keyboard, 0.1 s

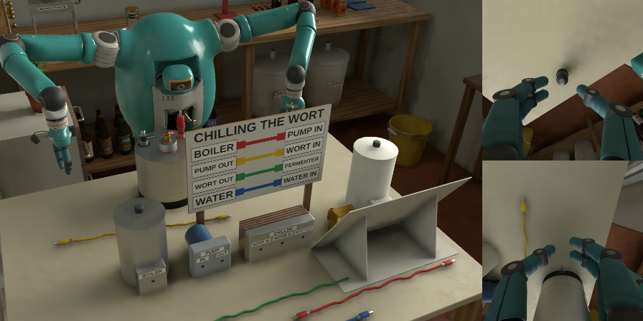R -524 904 1325, 0 100 0, -49 0 87, 21, tips 0 -20 146, 12 19 147, -12 18 146. L 223 1009 1777, 0 100 0, -96 0 28, 43, tips 0 31 145, 12 -30 147, -12 -30 146. Base. Camera 1877, 1 55 84, 100 -2 0

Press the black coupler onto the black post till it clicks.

L> f10 w1
